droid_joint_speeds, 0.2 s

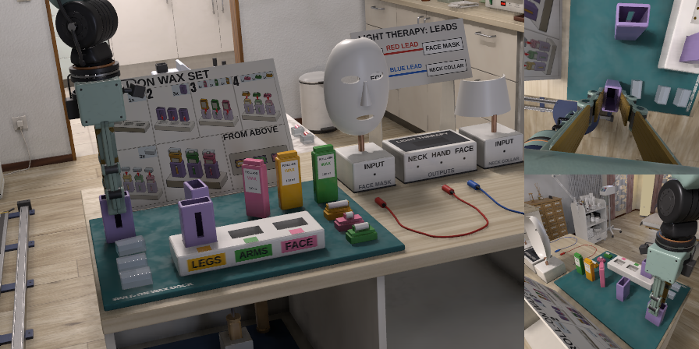R joints 33 30 131 0 19 -34, 494 -306 99, 0 0 -100, 1 -100 0, 35. Torso joints 155. Camera 445 -1718 609, 22 92 -33, 96 -27 -8

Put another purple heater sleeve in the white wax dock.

[0.00, -0.11, -0.09, 0.00, 0.20, 0.00, 0.86, 0.000]
